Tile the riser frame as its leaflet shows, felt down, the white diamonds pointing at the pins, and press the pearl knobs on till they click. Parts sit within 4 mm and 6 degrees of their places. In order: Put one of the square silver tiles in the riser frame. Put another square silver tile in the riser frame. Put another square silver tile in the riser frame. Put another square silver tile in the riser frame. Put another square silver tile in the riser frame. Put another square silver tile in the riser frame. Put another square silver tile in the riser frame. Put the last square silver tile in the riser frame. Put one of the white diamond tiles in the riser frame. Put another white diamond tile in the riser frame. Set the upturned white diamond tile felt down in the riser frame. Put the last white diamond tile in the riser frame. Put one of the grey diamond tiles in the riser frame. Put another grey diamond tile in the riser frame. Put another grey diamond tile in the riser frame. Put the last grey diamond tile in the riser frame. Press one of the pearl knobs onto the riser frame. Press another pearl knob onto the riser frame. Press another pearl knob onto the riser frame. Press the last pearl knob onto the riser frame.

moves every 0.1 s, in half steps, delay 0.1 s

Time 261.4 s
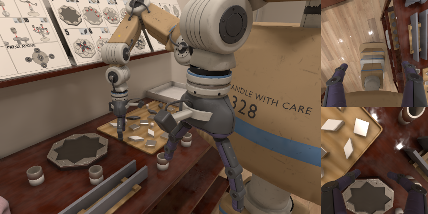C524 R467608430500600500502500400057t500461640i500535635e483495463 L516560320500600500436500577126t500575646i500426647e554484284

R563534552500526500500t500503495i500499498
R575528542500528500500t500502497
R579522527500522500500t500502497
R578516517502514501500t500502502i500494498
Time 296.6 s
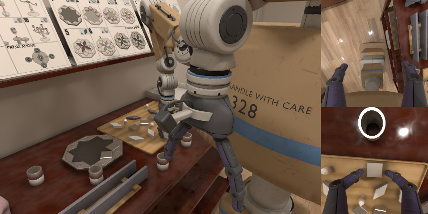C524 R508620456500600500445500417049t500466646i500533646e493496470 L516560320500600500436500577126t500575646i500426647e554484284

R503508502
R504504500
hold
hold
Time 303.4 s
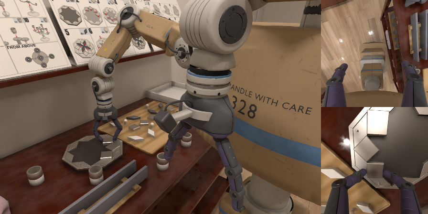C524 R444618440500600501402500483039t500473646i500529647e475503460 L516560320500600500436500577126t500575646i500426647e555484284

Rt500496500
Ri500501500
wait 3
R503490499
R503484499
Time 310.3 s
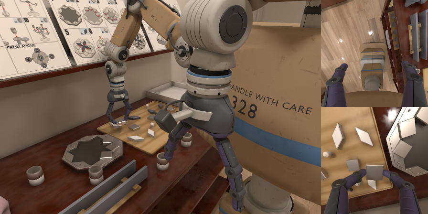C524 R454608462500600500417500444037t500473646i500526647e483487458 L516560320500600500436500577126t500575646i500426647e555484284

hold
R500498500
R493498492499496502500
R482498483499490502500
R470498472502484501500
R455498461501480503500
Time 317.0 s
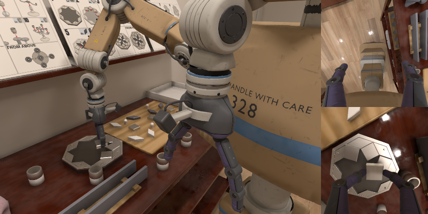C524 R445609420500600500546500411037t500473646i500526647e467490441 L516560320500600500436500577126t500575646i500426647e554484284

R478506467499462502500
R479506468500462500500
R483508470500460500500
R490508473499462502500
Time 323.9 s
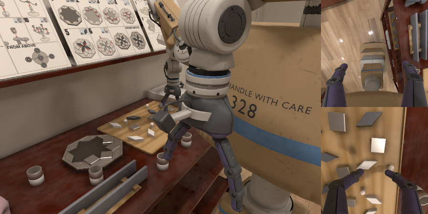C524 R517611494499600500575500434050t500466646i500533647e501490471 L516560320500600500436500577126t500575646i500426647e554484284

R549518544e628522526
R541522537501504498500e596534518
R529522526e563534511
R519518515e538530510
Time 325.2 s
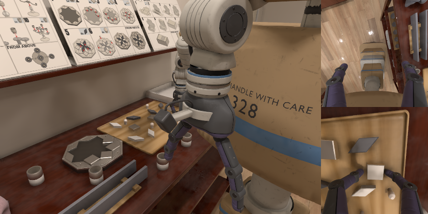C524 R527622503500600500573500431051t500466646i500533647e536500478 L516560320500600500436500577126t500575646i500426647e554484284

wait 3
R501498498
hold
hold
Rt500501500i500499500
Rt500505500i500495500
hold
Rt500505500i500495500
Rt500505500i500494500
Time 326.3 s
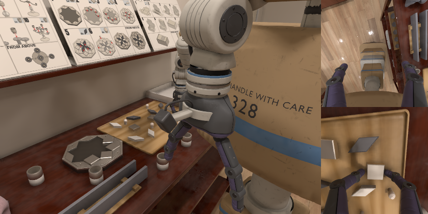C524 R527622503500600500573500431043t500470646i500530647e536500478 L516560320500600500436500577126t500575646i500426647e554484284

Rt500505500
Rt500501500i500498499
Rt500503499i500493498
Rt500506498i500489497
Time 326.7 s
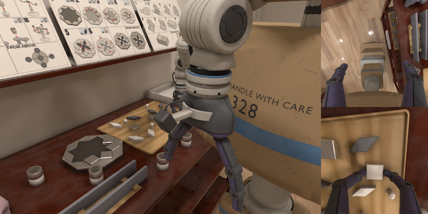C524 R527622503500600500573500431039t500472646i500528647e536500478 L516560320500600500436500577126t500575646i500426647e554484284

hold
Rt500507498
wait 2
R503490499
R503482499
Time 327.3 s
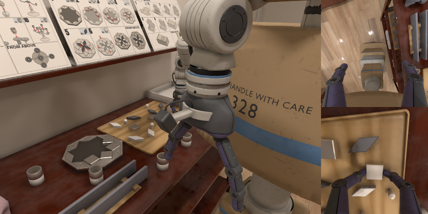C524 R527622503500600500573500431037t500473646i500527647e536500478 L516560320500600500436500577126t500575646i500426647e554484284

R504474498
R502468497
R495466493500502500500
R486468488500506500500e484472491
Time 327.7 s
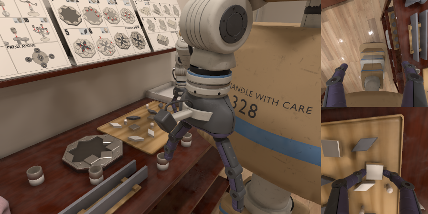C524 R527616503500600500572500431037t500473646i500527647e535495476 L516560320500600500436500577126t500575646i500426647e554484284

R474466476500510500500e465466489
R461466464500512500500e448460486
R443472447500512500500e433464485
R432484438499512502500e432474487
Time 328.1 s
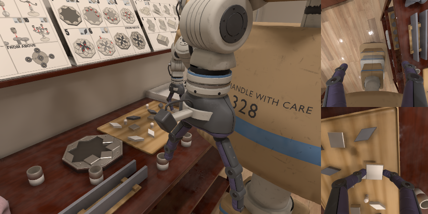C524 R518610496500600500567500426037t500473646i500527647e526486473 L516560320500600500436500577126t500575646i500426647e554484284

R427490433499512502500
R429490434499512502500
R429490434497512501500
R428490432497512501500
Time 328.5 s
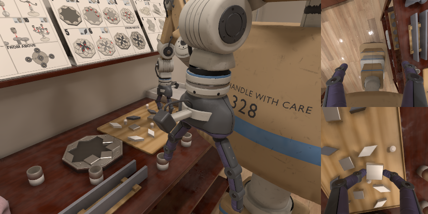C524 R505608484500600500561500420036t500473646i500527647e517483471 L516560320500600500436500577126t500575646i500426647e554484284

R425490430500514500500
R427492431500514500500
R427494433499512502500
R427494433499512502500
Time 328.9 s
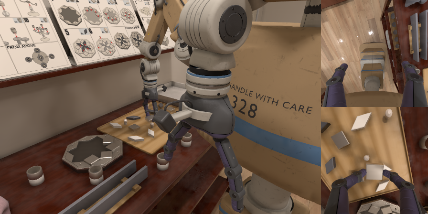C524 R488607469500600500553500415036t500473646i500527647e507483469 L516560320500600500436500577126t500575646i500426647e554484284

R430494433499512502500
R429496430499512502500
R428498429500512500500
R427498431500512500500
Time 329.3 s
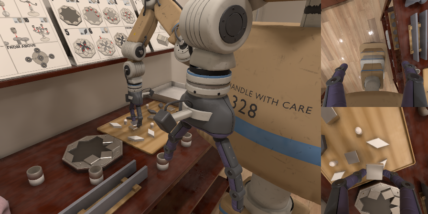C524 R473607454499600500545500411036t500473646i500526647e497486467 L516560320500600500436500577126t500575646i500426647e554484284

R426498432499512502500
R424498431499514502500
R425502430499514502500
R425504430499512502500
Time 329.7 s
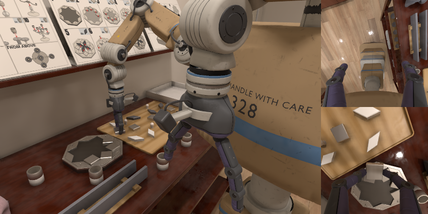C524 R454608438500600500535500406036t500473646i500526647e483498464 L516560320500600500436500577126t500575646i500426647e554484284

R426504432502512501500
R431502435502512501500
R452500452499510502500
R473500471499506502500
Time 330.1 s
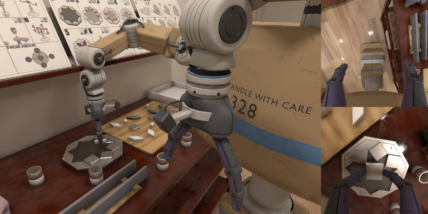C524 R440609426500600499527499404036t500473646i500526647e474518461 L516560320500600500436500577126t500575646i500426647e554484284

R483498481e486558485
R485498482502502501500e481544480
R483498481e479522476
R480496479500504500500e479508476
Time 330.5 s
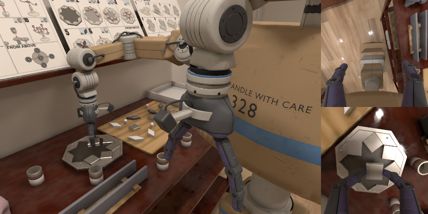C524 R437609422500600500526500403036t500473646i500526647e471525459 L516560320500600500436500577126t500575646i500426647e554484284

R479496481e479498476
R474500476501506503500
R462508465501508503500
R460516461502510501500e465512448
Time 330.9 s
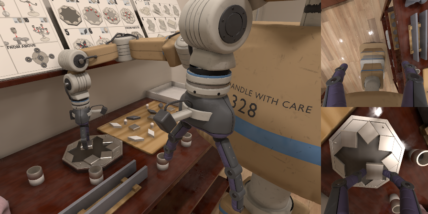C524 R430611417500600500521500402036t500473646i500526647e465528451 L516560320500600500436500577126t500575646i500426647e554484284

R468516471501508503500
R481516485
R496516495499502502500
R503516499
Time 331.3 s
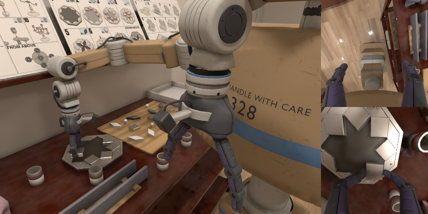C524 R425614412499600500518500402036t500473646i500526647e462529446 L516560320500600500436500577126t500575646i500426647e555484284

R504512500
R503508499
hold
hold
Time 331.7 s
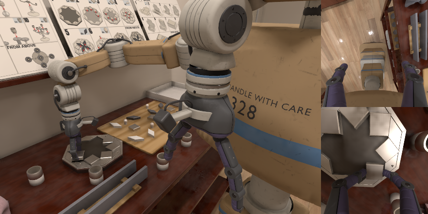C524 R425617412499600500518500402036t500473646i500526647e462530445 L516560320500600500436500577126t500575646i500426647e555484284

R503496502500500500500
hold
hold
R503496499
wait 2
R505496498
R506498497
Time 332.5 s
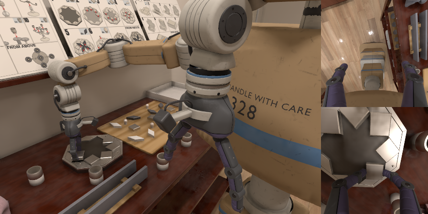C524 R425617413499600500518500402036t500473646i500526647e462530445 L516560320500600500436500577126t500575646i500426647e555484284

R506500494
R506502494
R504500493
R503498495
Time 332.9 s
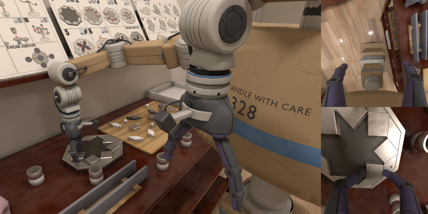C524 R425618411499600500517500402036t500473646i500526647e461530445 L516560320500600500436500577126t500575646i500426647e555484284

R502496497
R504496498
R504496498
hold
hold
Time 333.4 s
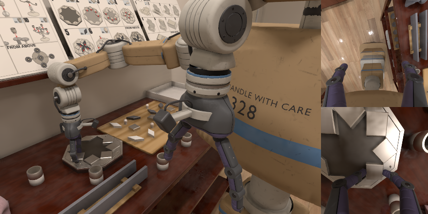C524 R425618411499600500518500402036t500473646i500526646e461531444 L516560320500600500436500577126t500575646i500426647e555484284

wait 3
Rt500505499i500493498
Rt500502500i500498500
Rt500499500i500501500
Rt500497500i500504500
Rt500497500i500504500
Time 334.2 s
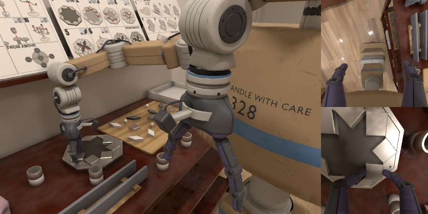C524 R425618411499600500518500402038t500472646i500526647e461531444 L516560320500600500436500577126t500575646i500426647e555484284

hold
Ri500502500
Rt500499500i500502500
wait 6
R504496500
hold
hold
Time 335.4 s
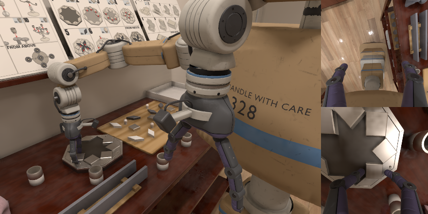C524 R425618411499600500518500402046t500468646i500531647e461530445 L516560320500600500436500577126t500575646i500426647e555484284

hold
R503490499
R502484501
R502478501e496486495
R505474503
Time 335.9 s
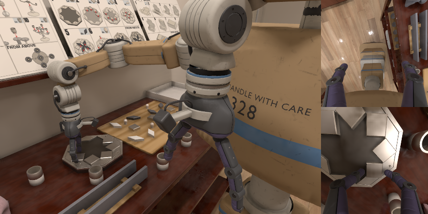C524 R425617411499600500518500402046t500468646i500531647e461530445 L516560320500600500436500577126t500575646i500426647e555484284

R510474510501506503500
R521478524501510503500
R533478539501514503500
R543478554500516504500t500499500i500501500
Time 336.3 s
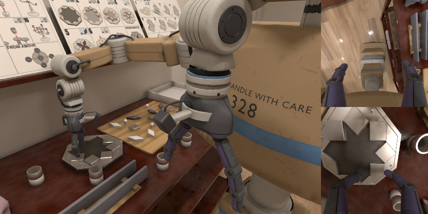C524 R428612414498600500513501401046t500468646i500531647e463527448 L516560320500600500436500577126t500575646i500426647e554484284

R554480572502518505500
R561486583502518505500t500499500
R564490589500518504500t500499500e574474572
R567492593500518504500t500499500i500501500
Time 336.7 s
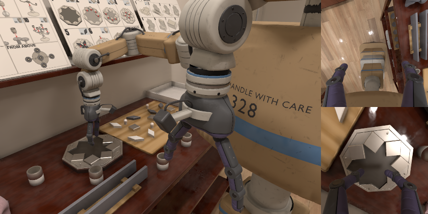C524 R440609432493600502498502400048t500467646i500532647e479520466 L516560320500600500436500577126t500575646i500426647e554484284

R566494590500516504500
R566492590502516505500t500499500i500501500e590474549
R567492589502518505500
R566494586500518504500
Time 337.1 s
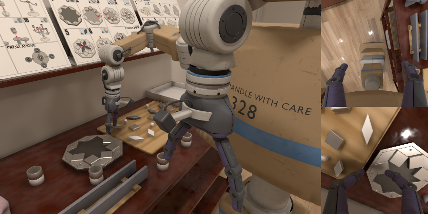C524 R452609448490599503488502401050t500466646i500533647e493515475 L516560320500600500436500577126t500575646i500426647e555484284

R567496589500518504500e594480526
R565498588502518505500
R564502585502516505500
R566502586502518505500e588496506
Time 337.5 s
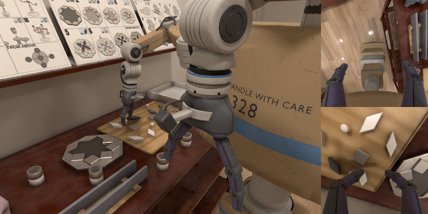C524 R465609467487599505475502403050t500466646i500533647e514511481 L516560320500600500436500577126t500575646i500426647e554484284

R565502583502518505500
R566506586502518505500
R566510586502518505500e558484491
R564512585502518505500e536470488
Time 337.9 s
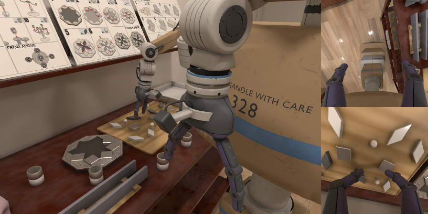C524 R478611485484598508462501407050t500466646i500533647e532510481 L516560320500600500436500577126t500575646i500426647e554484284

R558516577502518505500e518474492
R549520564502516505500e506484497
R536522546502512505500e496494500
R524522527502508504500e488500500
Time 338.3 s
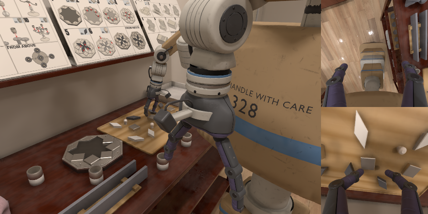C524 R489615499481598510452500412050t500466646i500533647e537505479 L516560320500600500436500577126t500575646i500426647e554484284

R512520511
R504518505502502501500e484508505
R503516499
R503512499e482504504
